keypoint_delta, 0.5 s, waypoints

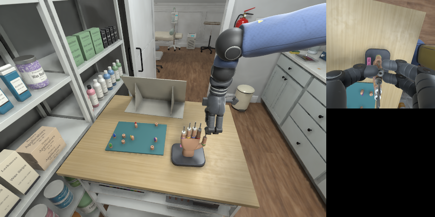R 202 478 470, 0 100 -6, -6 -6 -100, 6, tips 0 -16 158, 15 11 159, -15 15 160. Camera 1568, 0 61 79, 100 0 0

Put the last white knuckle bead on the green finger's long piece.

R500529501500500494501501507t500502499i500502500m500496498
